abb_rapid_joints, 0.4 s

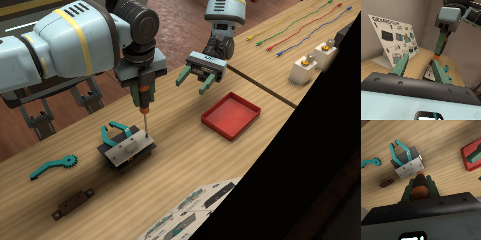R joints 126 -7 -91 90 -80 88 -75, 376 125 206, 0 -1 -100, 15 99 -1, 29. L joints -13 115 -11 123 -126 -56 12, 395 261 197, 42 -91 0, -91 -42 -1, 60. Torso joints 414. Base. Camera 838 -115 688, -53 42 -74, 60 80 2
T_ROB_R: MoveAbsJ [126.1,-6.9,-91.4,90.2,-79.9,87.8,-74.8], vmax, fine, tool0;
T_ROB_R: g_MoveTo 28.8;
T_ROB_L: MoveAbsJ [-13.4,114.9,-11.4,123.1,-125.9,-56.3,12.1], vmax, fine, tool0;
T_ROB_L: g_MoveTo 60.3;
Set_torso [413.9];
Set_base [0.0,0.0,0.0];

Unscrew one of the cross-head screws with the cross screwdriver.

T_ROB_R: MoveAbsJ [123.4,-6.4,-89.6,91.1,-82.4,89.4,-123.5], vmax, fine, tool0;
T_ROB_R: g_MoveTo 0.0;
T_ROB_L: MoveAbsJ [-14.1,114.8,-10.9,122.9,-125.9,-56.2,12.1], vmax, fine, tool0;
Set_torso [415.3];
